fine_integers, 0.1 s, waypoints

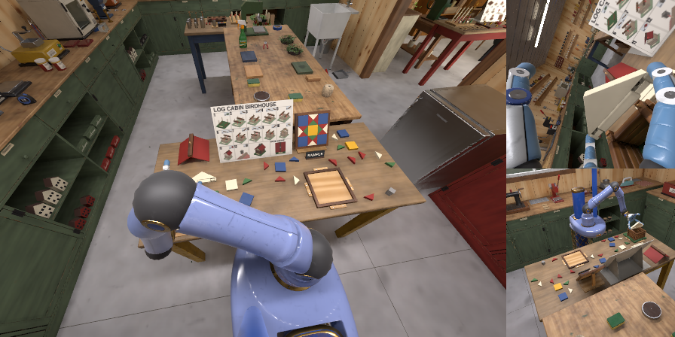R 398 391 209, 100 -5 -6, -6 2 -100, 142, tips 0 -91 142, 80 45 141, -81 46 140. Base. Head -8 55. Camera 11 142 769, 57 -8 -82, -14 -99 0
39759,39071,20853,-12186,13028,-12031,14210,0,-9071,14186,8010,4533,14080,-8071,4589,13998,0,0,0,-1401,9606

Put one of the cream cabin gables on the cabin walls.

39702,39756,20880,-12030,12327,-12004,14210,0,-9075,14185,6043,4253,14772,-6075,4371,14700,-14,-22,0,-1541,9491
